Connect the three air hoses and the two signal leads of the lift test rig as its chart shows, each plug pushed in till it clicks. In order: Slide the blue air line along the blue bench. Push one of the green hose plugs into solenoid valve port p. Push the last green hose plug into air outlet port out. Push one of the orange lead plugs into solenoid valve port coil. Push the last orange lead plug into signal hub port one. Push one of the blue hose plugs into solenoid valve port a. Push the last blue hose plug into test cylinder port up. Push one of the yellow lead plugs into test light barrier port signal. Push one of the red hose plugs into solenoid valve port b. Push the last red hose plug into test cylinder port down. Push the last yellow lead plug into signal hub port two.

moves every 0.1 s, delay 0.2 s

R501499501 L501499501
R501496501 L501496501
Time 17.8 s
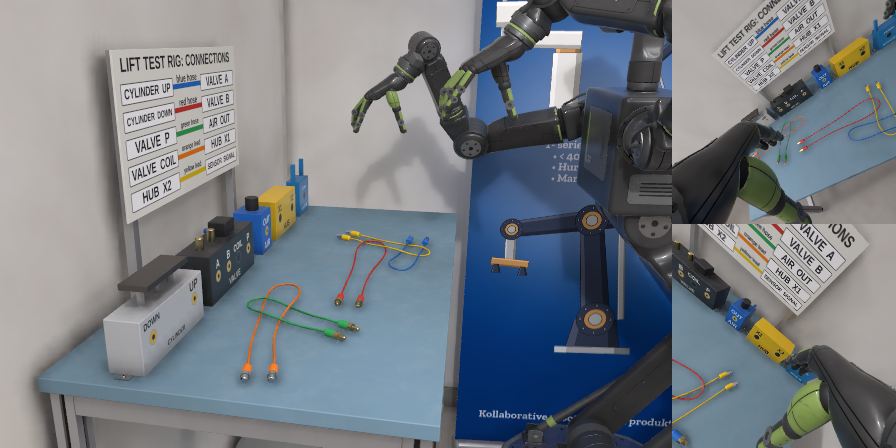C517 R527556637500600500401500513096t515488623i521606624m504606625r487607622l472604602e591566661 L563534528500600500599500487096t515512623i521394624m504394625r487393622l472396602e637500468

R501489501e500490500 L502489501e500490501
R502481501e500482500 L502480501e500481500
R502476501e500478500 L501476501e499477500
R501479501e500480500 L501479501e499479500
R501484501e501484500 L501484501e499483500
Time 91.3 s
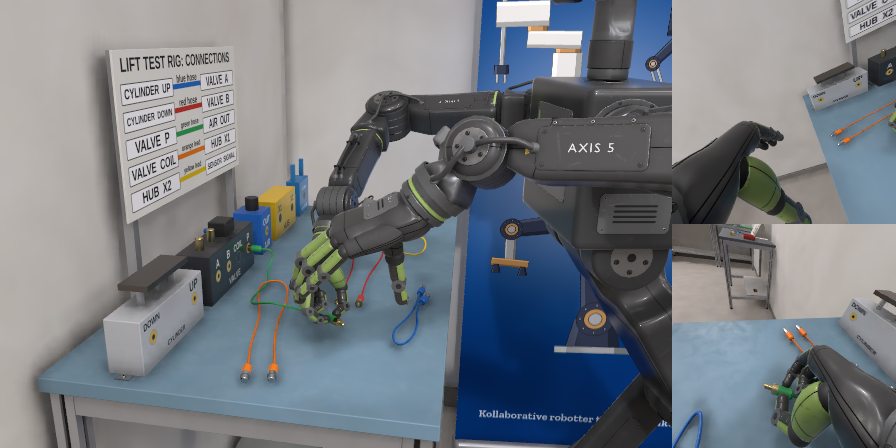C517 R497617487529590469427500432002t518534606i518558608m506544567r490541560l478541554e528541582 L503573418487597521599514499096t515512623i521394624m504394625r487393622l472396602e600523369

R501499501500501500500t501508497i502492496m500500499r500501500
R500496505500504500500t501509496i502491495m500500498r500501498l500500499e499486499
R500491509501507500500i502491495m500500497l500501498e500478501
R500485514501511499500t501510495r500501497e503478508
R499482519502514498500m500501498l500501498e506488516
R499482522502517497500t501511495i501489495r499501498e508494520
R498482523501518497500
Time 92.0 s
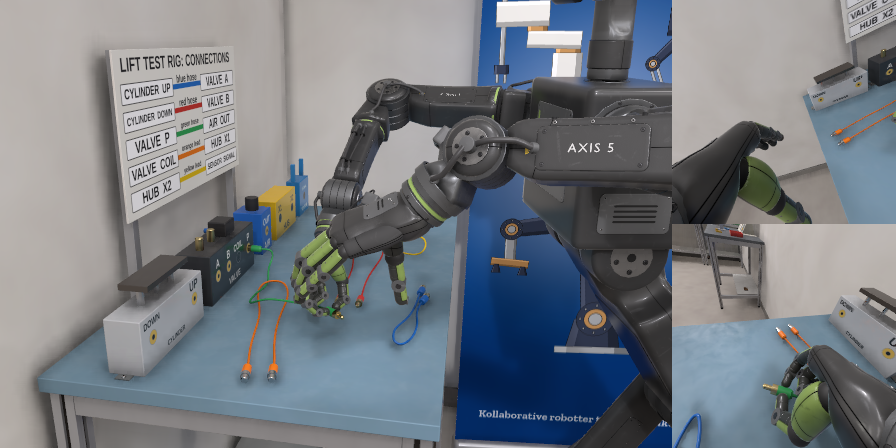C517 R496613491526591467419502441002t518534606i520558608m506544564r490542557l478542552e530533585 L503573418487597521599514499096t515512623i521394624m504394625r487393622l472396602e600523369

R498484524501518498500t501513493i501487493m500500499
R497488525501517498500t501515492i501486491
R497493526501518497500t501514492
R497496528501518496500t501512493i501488492
R497498528501517497500t501509495i500490494e509499514
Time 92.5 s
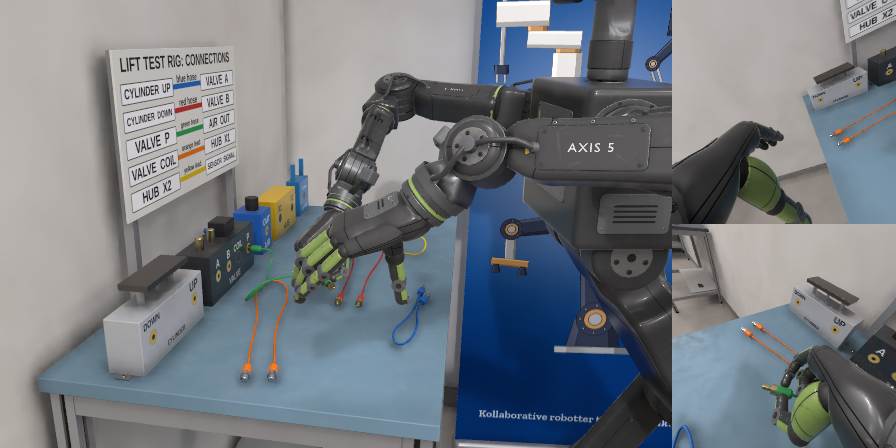C517 R495605502519591462406506467002t518534606i520558609m506545563r490543556l478542551e534533595 L503573418487597521599514499096t515512623i521394624m504394625r487393622l472396602e600523369

R497499529501517497500
R497499530501518497500
R497499530500518497500
R497500529500517497500
R497500529500517497500e509500511
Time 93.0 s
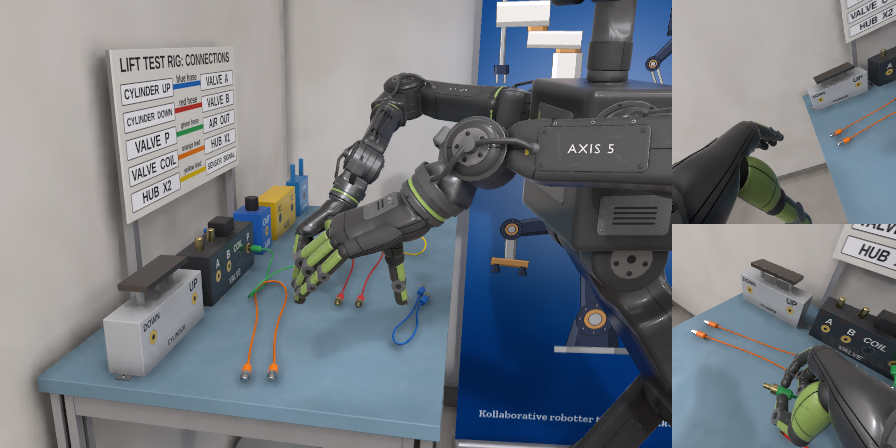C517 R492604518510590458401513504002t518534607i519558609m506545563r490543556l478542551e541534606 L503573418487597521599514499096t515512623i521394624m504394625r487393622l472396602e600524369

R497499529500517497500e508498509
R497499529500517497500e509500510
R497499529499517497500e510500511
R497499530499518497500e509501509
R496498530499518497500e509500509
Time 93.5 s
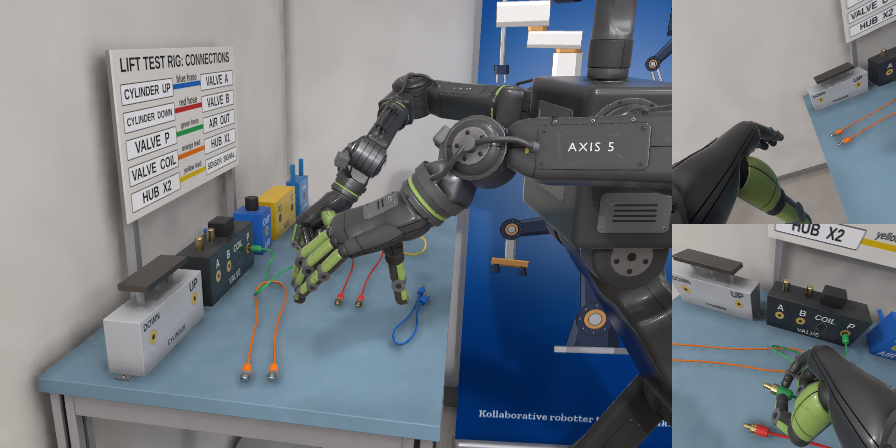C517 R490605532502590456407518532002t518534607i519558609m506545563r490543556l478542551e545534611 L503573418487597521599514499096t515512623i521394624m504394625r487393622l472396602e600523369

R497500530499518497500e509500509
R497500529499517497500e509500509
R497500529498518498500e508500507
R497500529498518498500
R497499529498517498500
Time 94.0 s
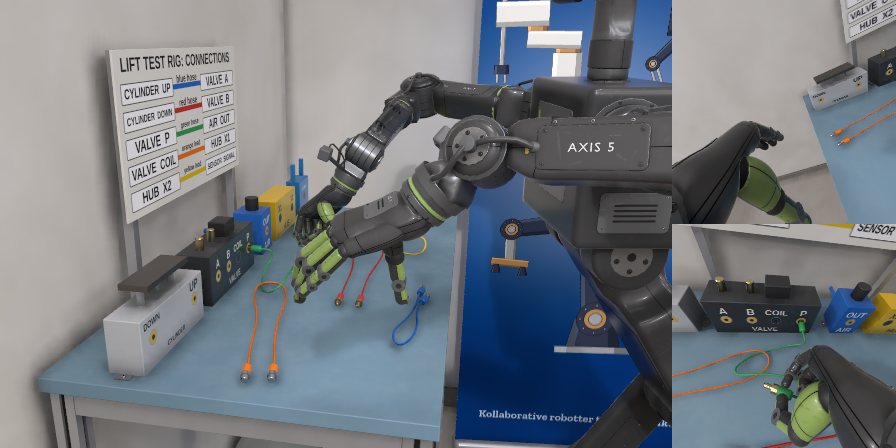C517 R487605548492589455423524560002t518534607i519558609m506545563r490543556l478542551e551534616 L503573418487597521599514499096t515512623i521394624m504394625r487393622l472396602e600523369

R496499529498517498500
R496500529498518498500
R496499528498518498500
R496499529498518498500
R497499528498517498500
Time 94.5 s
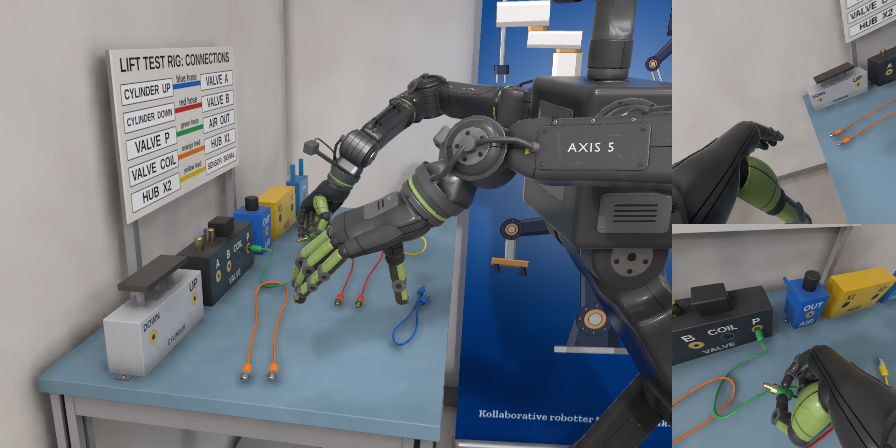C517 R484605564479587456451530582002t518534607i519558609m506545563r490543556l478542551e556535620 L503573418487597521599514499096t515512623i521394624m504394625r487393622l472396602e600523369

R497500528498517499500e505499504
R497501528497518499500e506498504
R497504528497518499500e503500502
R498507527498518499500
R497507526497518500500
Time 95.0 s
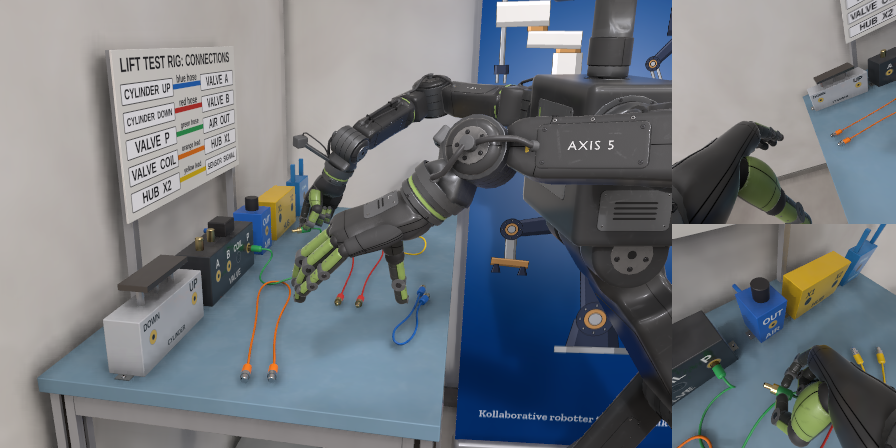C517 R482605578469586459477535591002t518534607i519558609m506545563r490543556l478542551e559535622 L503573418487597521599514499096t515512623i521394624m504394625r487393622l472396602e600523369

R497510526497517500500
R495511525497517500500
R488510520498516500500
R482509515498514500500
R479506510498511500500
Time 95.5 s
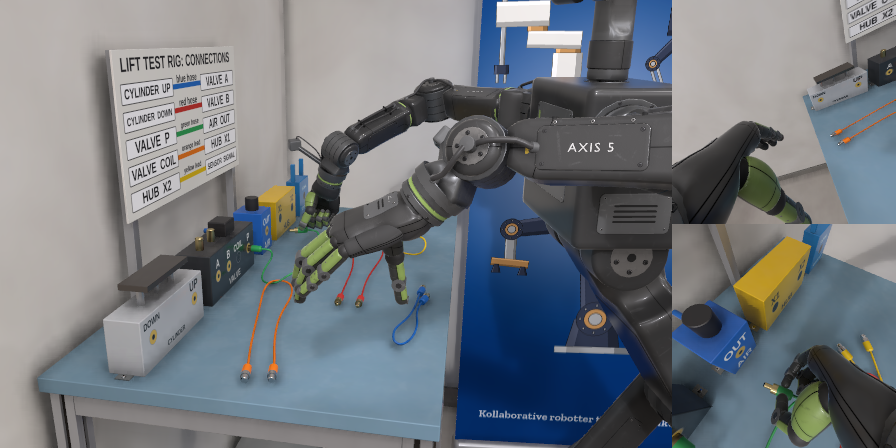C517 R479610593457584467508540591002t518534607i519558609m506545563r490543556l478542551e560538623 L503573418487597521599514499096t515512623i521394624m504394625r487393622l472396602e600524369

R481504506499508501500
R488502503500504501500
Re495498496
hold
hold
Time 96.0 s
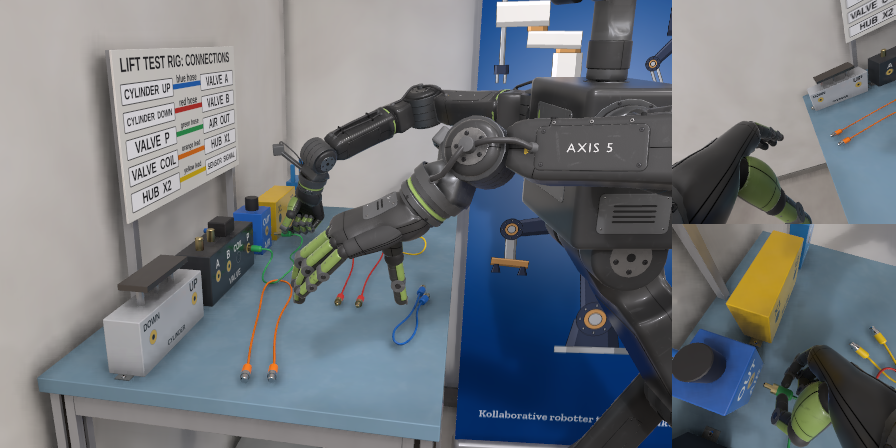C517 R469614598452583473524542587002t518534607i519558609m506545563r490543556l478542551e553540618 L503573418487597521599514499096t515512623i521394624m504394625r487393622l472396602e600523369

R499498501500499500500
R497498501500498500500
R496498501500497500500
R497498501500497500500
R497497502500498500500
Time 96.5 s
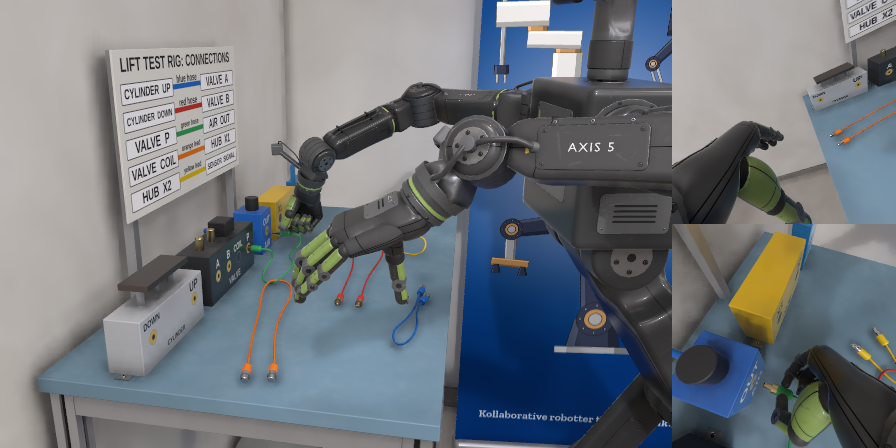C517 R468614598452583472522542588002t518534607i519558609m506545563r490543556l478542551e552539617 L503573418487597521599514499096t515512623i521394624m504394625r487393622l472396602e600523369

R496498502
R496498501500499500500
R497499501
R497499502t502510495
R497499502
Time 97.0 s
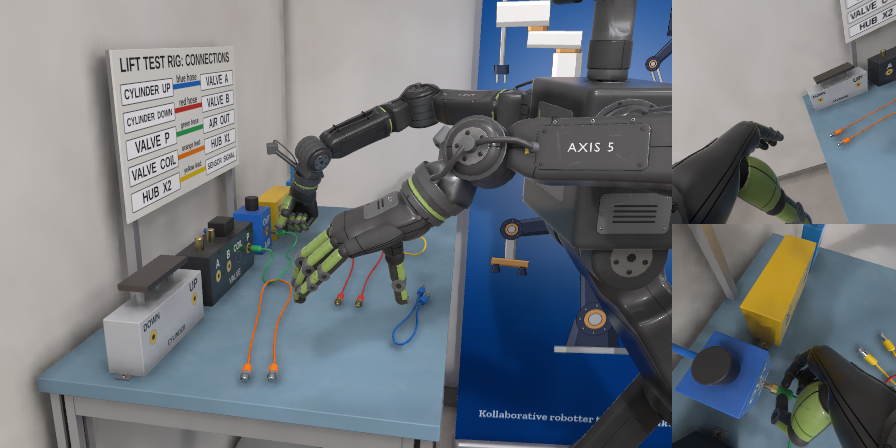C517 R466613599453584471520542589002t518534607i519558609m506545563r490543556l478542551e551540616 L503573418487597521599514499096t515512623i521394624m504394625r487393622l472396602e600523369

R497499501t503511495i502489493
Rt503513494i502488492
Rt503515492i502486490
Rt503517490i500484488
Rt504519489i501482487
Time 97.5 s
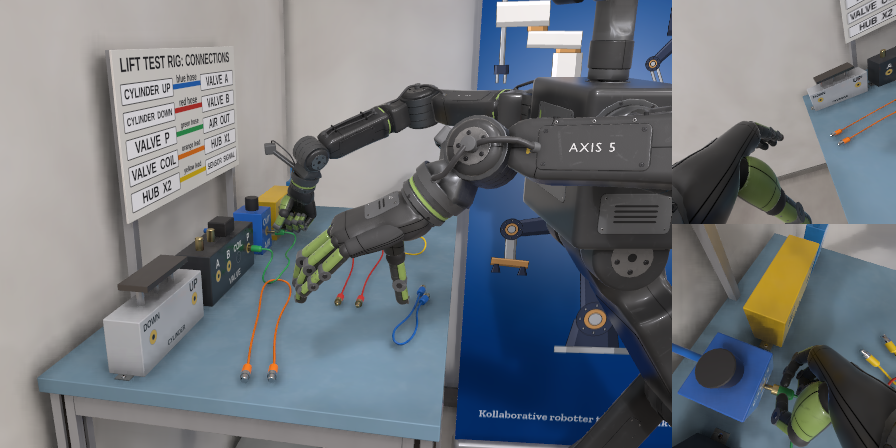C517 R465614599454584471520542589002t518534607i522558608m506545563r490543556l478542551e550540616 L503573418487597521599514499096t515512623i521394624m504394625r487393622l472396602e600524369

Rt504521487i504481486
Ri504482487
R501499501
R504498500
R508498499t504519489i504483488
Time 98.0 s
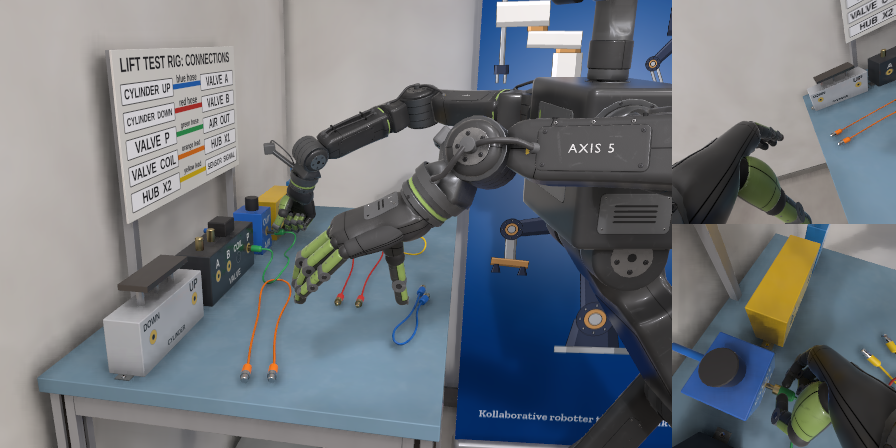C517 R465613599454584471520542589002t518534607i518558608m506545563r490543556l478542551e550540615 L503573418487597521599514499096t515512623i521394624m504394625r487393622l472396602e600524369

R511499499t503515492i503487491m500500499r500501499l500500499
R512499499t503510495i502491494m500501499
Ri502491495
Rt502510495
R501499500m500500501
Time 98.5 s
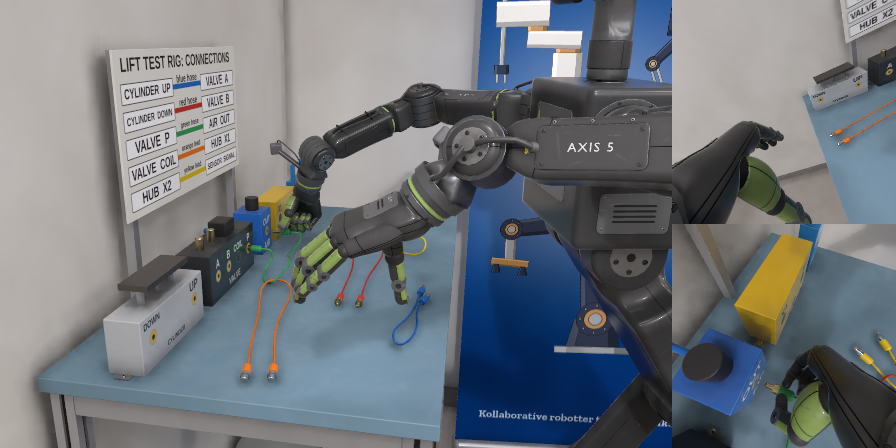C517 R469613598453584471520542589002t520534607i519557608m506546562r490544555l478542550e553540618 L503573418487597521599514499096t515512623i521394624m504394625r487393622l472396602e600523369

hold
R501499500
R499498501500499501500
R497498502500498501500
R496498502500497501500
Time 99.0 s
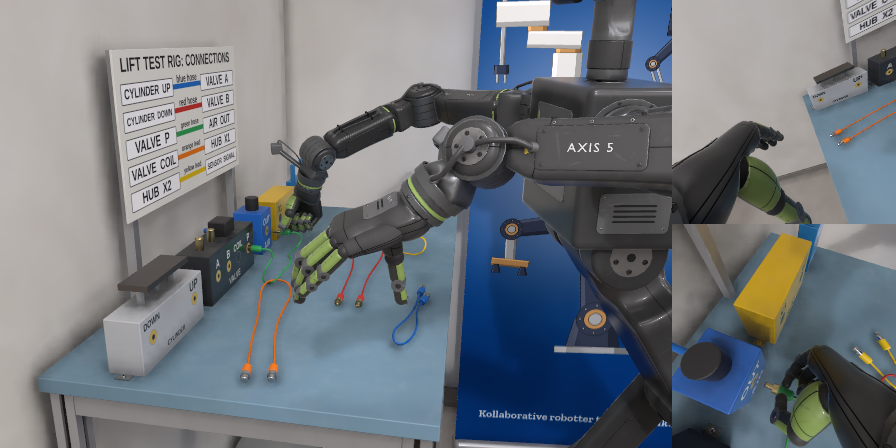C517 R469613598453584471519542589002t520534607i519557608m506546563r490544555l478542550e553540618 L503573418487597521599514499096t515512623i521394624m504394625r487393622l472396602e600523369

R495498501500497501500
R495498501
R495498501
R495499501
R496499501
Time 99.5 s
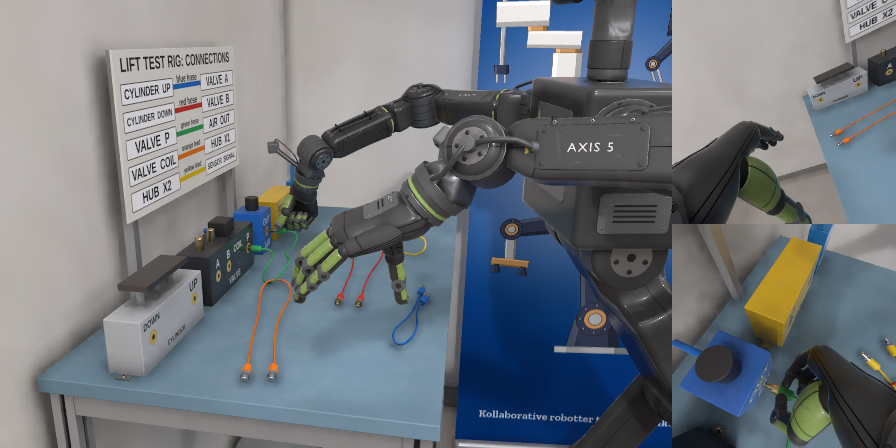C517 R466613599453583469515542589002t520534607i519557608m506546563r490544555l478542550e552540617 L503573418487597521599514499096t515512623i521394624m504394625r487393622l472396602e600523369

R498499501
hold
Rt501511494i502490494l501500501
Rt501513493i502488493
Rt502516491i503485490m500499500r500500501
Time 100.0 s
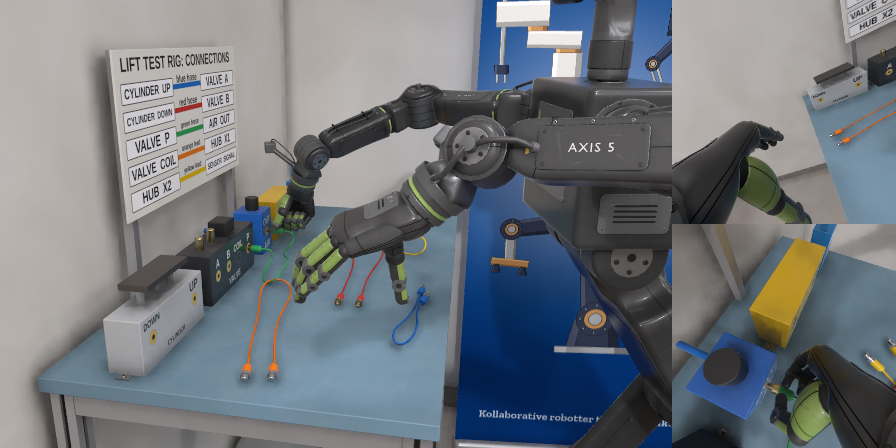C517 R464613599453583469515542589002t520534607i519557608m506546563r490544555l478542550e551540616 L503573418487597521599514499096t515512623i521394624m504394625r487393622l472396602e600523369

R498499500t502518490i503484489
R496499501t502517490i503485490
R495499502t502514492i503488492r500500499
R494500502t502516491i503486491
R493500502t502518489i503484489
